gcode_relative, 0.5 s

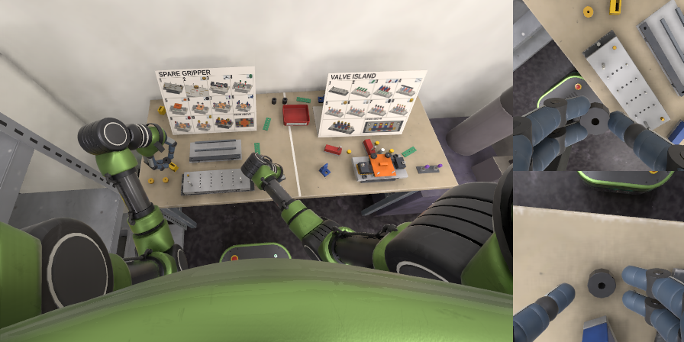R 425 -89 32, 0 0 -100, -18 98 0, 39, tips 0 -28 146, 12 28 147, -12 27 147. L 428 260 322, 0 0 -100, 75 -66 0, 14, tips 0 16 145, 12 -15 147, -12 -15 146. Base. Head -4 67. Camera 91 -3 965, 39 -3 -92, -7 -100 0

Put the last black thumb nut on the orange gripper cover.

T1 G91 G1 X-0.2 Y0.5 Z-8.4 A0.0 B0.0 C0.0 S39.1
T2 G91 G1 X0.0 Y0.0 Z0.0 A0.0 B0.0 C0.0 S0.2
